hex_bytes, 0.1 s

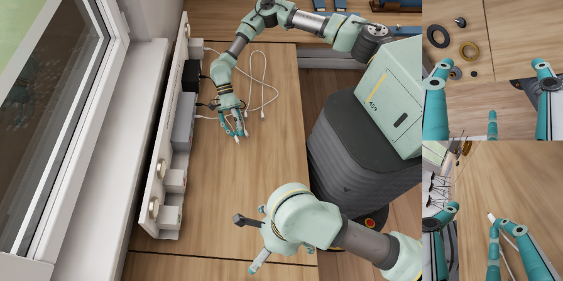R 53 917 583, 21 60 -77, -24 80 56, 48, tips 0 -73 147, 7 8 149, -8 9 150. L 120 699 136, 0 100 0, -29 0 96, 142, tips 0 82 147, 71 -41 147, -71 -41 147. Base. Camera 1690, -4 86 51, 100 4 0

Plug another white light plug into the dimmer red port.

86F78184685089E825C4E800800800800800800800800800800800800800800800000800800800800800800800800800800800800
